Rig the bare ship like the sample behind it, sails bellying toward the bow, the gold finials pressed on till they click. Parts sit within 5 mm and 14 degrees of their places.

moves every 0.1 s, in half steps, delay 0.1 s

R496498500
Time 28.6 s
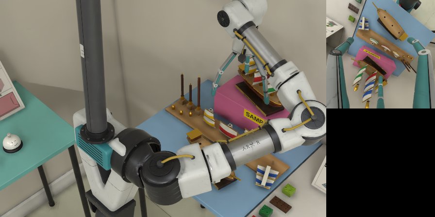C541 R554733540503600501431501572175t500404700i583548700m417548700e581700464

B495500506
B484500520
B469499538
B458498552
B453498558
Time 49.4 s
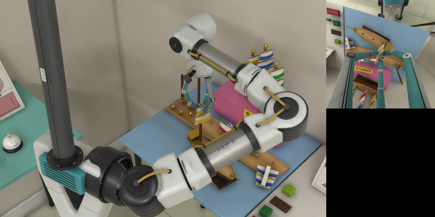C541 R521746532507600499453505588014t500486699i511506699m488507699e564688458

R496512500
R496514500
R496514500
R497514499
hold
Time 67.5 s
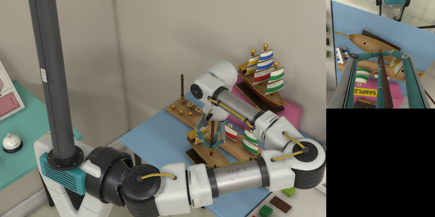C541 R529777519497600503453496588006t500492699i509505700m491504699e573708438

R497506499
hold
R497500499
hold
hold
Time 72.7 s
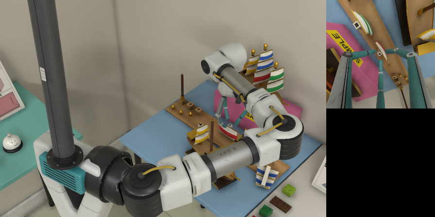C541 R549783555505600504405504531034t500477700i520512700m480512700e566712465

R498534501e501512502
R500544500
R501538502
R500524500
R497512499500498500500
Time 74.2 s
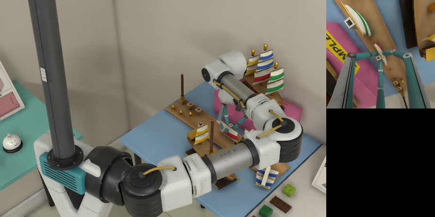C541 R550792555505600504405503530013t500488699i511506699m488507699e566716465

R498486501m505496498
R498476501
R496468500
R496466500
R496474502
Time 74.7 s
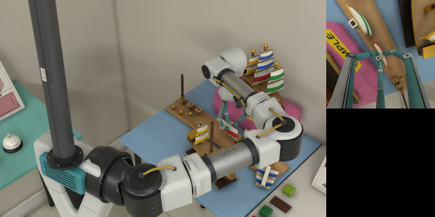C541 R550788555505600504405503530013t500487699i511506699m488507699e566714465

R498484501
Rm506496498
R497496499
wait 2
R496478500
R495458498
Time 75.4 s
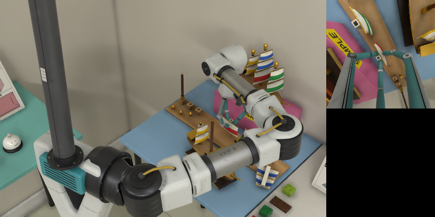C541 R550786556505600504405503530013t500487699i511506699m488507699e566713466

R494426496500496500500e497466499
R492404492500490500500e497454493
R489384485500482500500
R483376475500472500500
R477378460497458499500
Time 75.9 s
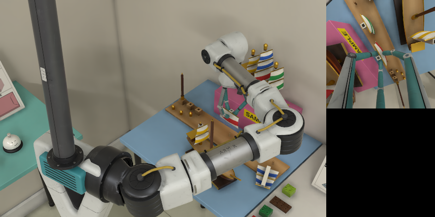C541 R549771555505600505403503526013t500487699i511506699m488507699e566706465

R473384451497444499500
R468402440497434497500
R466418434498428496500e506472456
R462434431498426496500e508476458
R463440433497426497500e507478456
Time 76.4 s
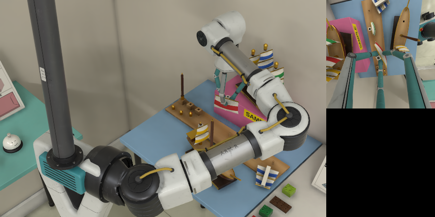C541 R544749545504600506401505486013t500487699i511506699m488507699e566698458

R463444433497426497500e504468453
R464448435497426497500e502466454
R464452435497426497500e501470456
R464454435497426497500e500466448
R464458435495426498500e500472452
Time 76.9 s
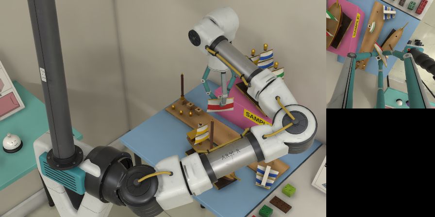C541 R537737533504600506423507437013t500487699i511506699m488507699e567691449

R466464440497430499500e501482456
R473488457497448499500e504502474
R483510475498470501500e507514482
R491516489
R494508496498496501500
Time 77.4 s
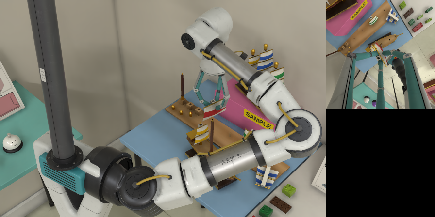C541 R531733523502600506457507410013t500487699i511506699m488507699e568687441

hold
R496498500
hold
hold
R497498499
hold
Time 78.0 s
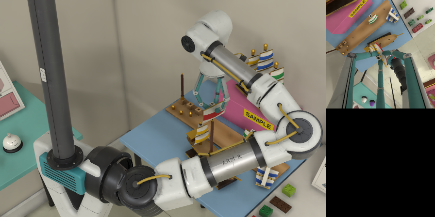C541 R530734522502600505459506409013t500487699i511506699m488507699e568688441

hold
R498502501499502498500
R500504500498504496500
R500506500
R497506499
R497506497
R497508497
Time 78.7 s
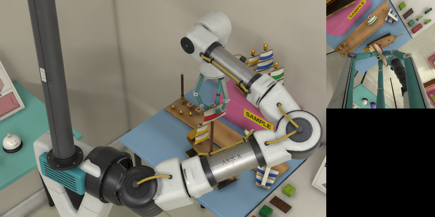C541 R531736522503600505457505410013t500487699i511506699m488507699e568688442

R497510499
R497514499
R497514499
R497514499
hold
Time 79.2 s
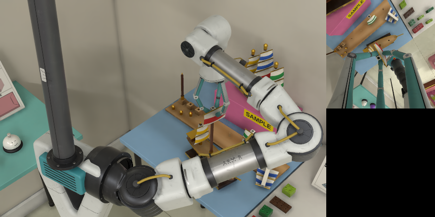C541 R531738522503600505457506410013t500487699i511506699m488507699e568690441

R497504499
hold
hold
hold
R496514502500502500500
R495534504
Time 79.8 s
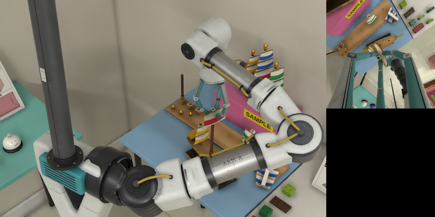C541 R531740522503600505457506410013t500487699i511506699m488507699e569691441

R496560506500504500500
R498580505e511536491
R497596503e514542486
R496602502
R496600502
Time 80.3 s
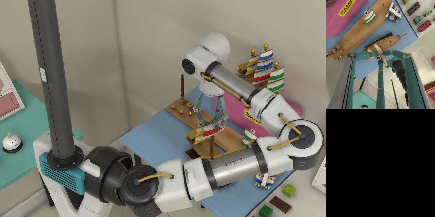C541 R531755523503600504455505411013t500487699i511506699m488507699e570696441

R496594500
R497574497
R497554497i497499500m504497499
R497528499t500501500i499500500m501499500
Rt500499500i501500500m499500500
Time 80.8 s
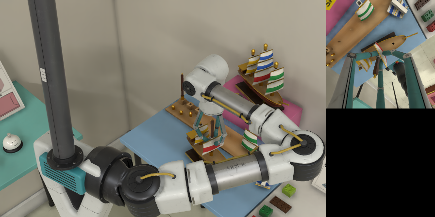C541 R531772523503600504456505411013t500487699i511506699m488507699e572705441

Rt500498500i501500500m499501500
Rt500498500i502501500m498501500
Rt500497500i502502500m498501500
Rt500494500i505503500m495503500
Rt500494500i505503500
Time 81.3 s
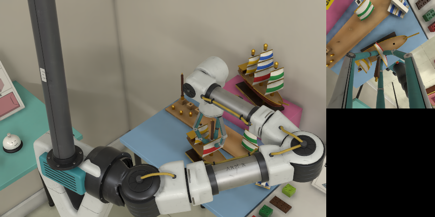C541 R531773523503600505456506411020t500484699i513508699m485508700e572706441

hold
Ri502501500
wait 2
R497478499i501500500
R497454499
R497418499
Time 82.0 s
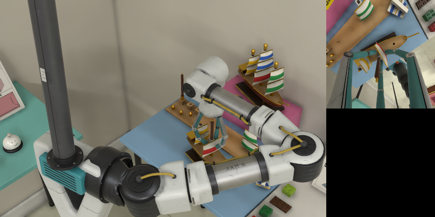C541 R531772523503600504455505411030t500479699i518511699m482511700e572705441

R497388499e491448493
R497368499e487438499
R502364495500504500500i499500500m501500500e486438493
R528402479501522502500t500505499i494497498m506496498
R558450463502544504500t500501500i498499500m501499500
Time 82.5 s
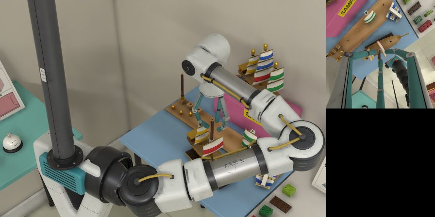C541 R531750523503600505455506411030t500479699i519511699m482511700e570695441

R584508447500560504500t500504499i496497499m505497499
R594546441500568504500t500498501i502501501m498502501
R597568437500572504500
R597576437499572503500e505552403
R597576436499572503500
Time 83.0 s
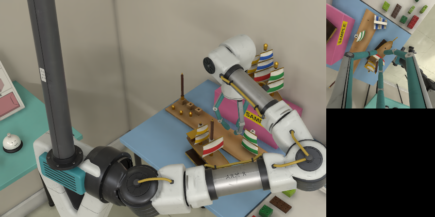C541 R548751512502600505423504436025t500480700i516509699m484509699e572700425

R596578438499570503500m499500500
R582590446499560503500
R564608456498550501500
R540624470499534498500
R523628482499522498500
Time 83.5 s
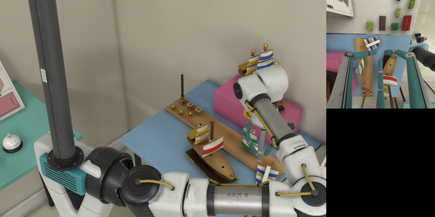C541 R568769499500600503402501478027t500480700i517509699m483510700e571710408

R511610489e498526484
R502584495
R499548498
R497522499
hold
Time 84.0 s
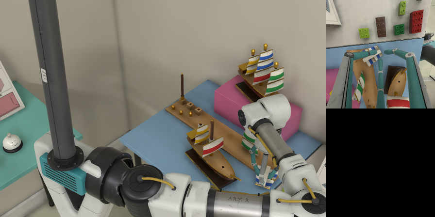C541 R571791496501600502401501487027t500480700i517509699m483510700e571716405

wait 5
R498496501
hold
hold
R498506501
R498518501
R498530501
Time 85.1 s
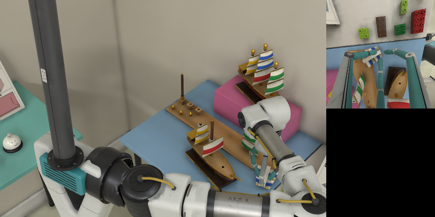C541 R571792497501600503401502487027t500480700i517509699m483510700e571716405

R500536500
R497534499
R497526499
hold
R497504499
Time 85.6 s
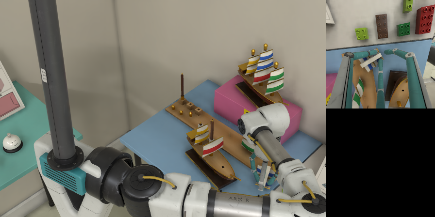C541 R572799497501600502401501487027t500480700i517509699m483510700e571718406

hold
Rt500504500i498499500m502499500
Rt500506500i496498500m504498500
Rt500506500
Rt500501500i499500500m501500500
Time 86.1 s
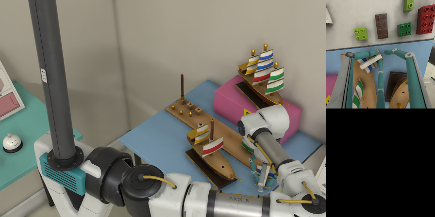C541 R572800497501600502401502487022t500483700i515509699m484509699e571718406

Rt500502499i498499499m502499499
Rt500501500i498499500m502499500
Rt500503500i499499500
R498484501t500502500m501499500
R498470501t500502499i499500500m502499499
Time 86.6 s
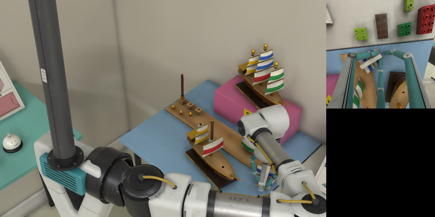C541 R572800497501600502401502487015t500487700i512507699m487508700e571718406

R498458501t500502499m502498499
R497454499
R502454504
R504454509i500499500
R506456515
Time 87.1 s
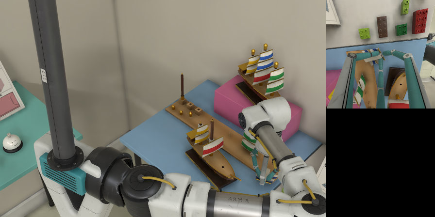C541 R572792497501600503401502487014t500488699i511507699m488508699e571717405

R505458517
R506462519
R506466519
R504476514
R501484508m501499500
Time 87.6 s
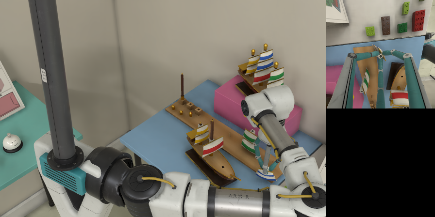C541 R574784501501600503401502487013t500488699i511506699m488507699e572714409

hold
Rt500501500
R497498499
hold
hold
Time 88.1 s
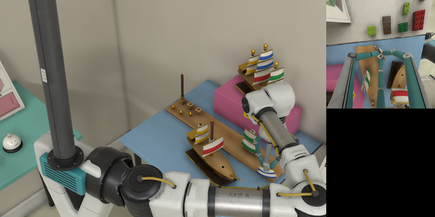C541 R574783502501600502401502487014t500488700i511506699m487508700e572714410

hold
R500506506485500506500t500501500i500501500e506488534
R503512512474500511500
R502518516472500512500
R500518511480502509500
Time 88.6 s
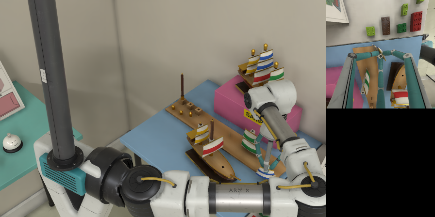C541 R575785502497600494401497487014t500488700i511507699m488508700e573712415

R498512505494500502500
R500506504506500498500
R501502508514500492500
R502502510518500490500
R502502510520500490500
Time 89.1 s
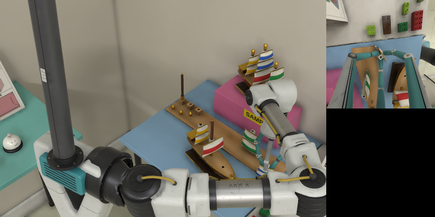C541 R575787504497600493401496488015t500488700i513508699m488508700e573712420

R502504510518500492500m501499500
R500504506
R501508502
hold
R498504501502500499500
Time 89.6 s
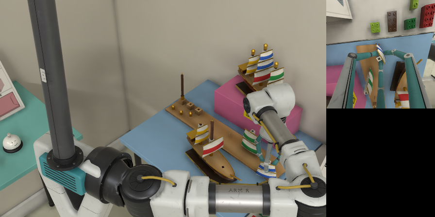C541 R576788506501600502401501488016t500488700i513508699m487508700e573714415

hold
Rm502499499
R497500499i497498499m503499499
hold
R497500497
hold
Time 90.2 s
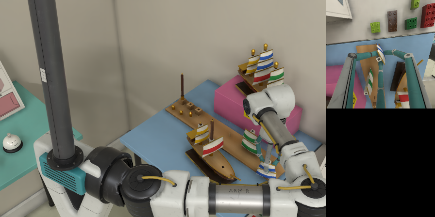C541 R576789506501600503401502488016t500488700i514508700m487508700e573714414

hold
hold
R497498499t500503499i493497498m505498498
R496496500t500505498i490495497m508497497
R496486500
R496476502i491496497m509497497
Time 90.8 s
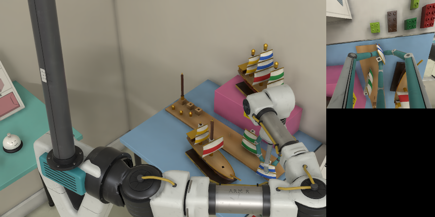C541 R576789506501600503401502488015t500488699i513508699m487508699e573714414

R498466501m508498498
R498466501
R498474501
hold
hold
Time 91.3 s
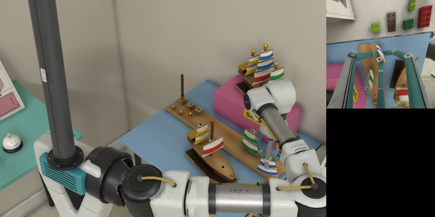C541 R576784506501600503401502488015t500489699i513508699m487508699e573713414

hold
hold
R488480503500494500500
R477462507497486499500
R455436517497472499500
R436416523495460498500e502466536
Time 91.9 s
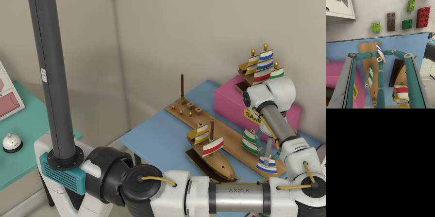C541 R575781507501600502401502485015t500489699i513508699m487508699e573712415

R422402526495450498500t500503499i491496497m509498497e500454548
R415394529493446499500
R410394529491444499500
R410394529491442499500
R412394528492442501500
